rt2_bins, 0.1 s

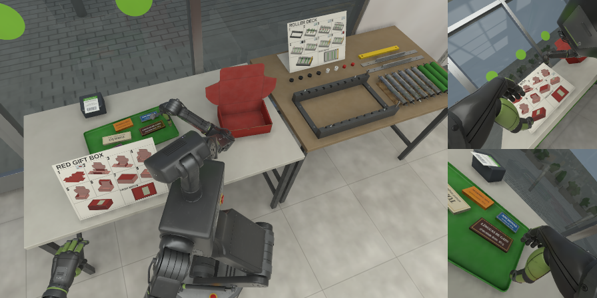R 310 -545 98, 2 -2 -100, 65 -76 3, 69, tips 15 6 124, 21 89 125, 4 89 125, -13 90 122, -27 92 108. L 356 217 283, 9 -61 -79, -10 78 -62, 51, tips 15 -14 124, 21 -79 125, 4 -80 125, -12 -80 122, -28 -82 109. Base. Camera -135 397 1319, 8 -55 -83, -99 -17 2

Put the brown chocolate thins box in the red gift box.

0 148 131 128 129 129 126 69 128 128 128 128 128 128 128 128 128 128 128 128 128 128 128 128 128 128 128 128 128 120 128 128 128 128 128 128 128 128 128 128 128 128 128 128 128 128 128 128
